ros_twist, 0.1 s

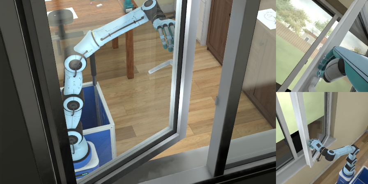R 565 466 1492, 76 1 -65, 65 1 76, 3, tips 18 44 148, 24 64 148, 5 67 149, -15 68 145, -33 70 130. Camera 1809 -94 2386, -73 23 -64, 30 95 -1

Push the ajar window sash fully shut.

twist: {linear: {x: 0.208, y: 0.064, z: -0.001}, angular: {x: 0.00, y: 0.00, z: 0.00}}
gripper: {position: 0.006}
thumb: {thumb_x: 0.000, thumb_y: 0.000, thumb_z: 0.000}
index: {index_x: 0.002, index_y: 0.009, index_z: 0.000}
middle: {middle_x: 0.000, middle_y: 0.000, middle_z: 0.000}
ring: {ring_x: 0.000, ring_y: 0.000, ring_z: 0.000}
little: {little_x: 0.000, little_y: 0.000, little_z: 0.000}
